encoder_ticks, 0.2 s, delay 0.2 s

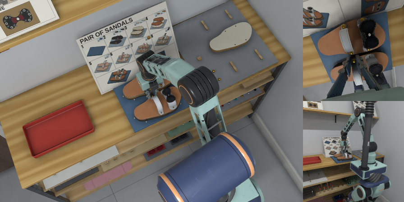R joints -6 23 3 113 -2 44 10, 466 65 68, -1 0 -100, 0 -100 0, 18. Torso joints 305. Base. Camera -124 277 1428, 38 -13 -92, -44 -90 -5
1985,2315,2086,3330,2028,2551,2159,18,305,0,0,2048

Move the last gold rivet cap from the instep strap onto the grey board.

1985,2315,2086,3330,2028,2551,2159,7,305,0,0,2048
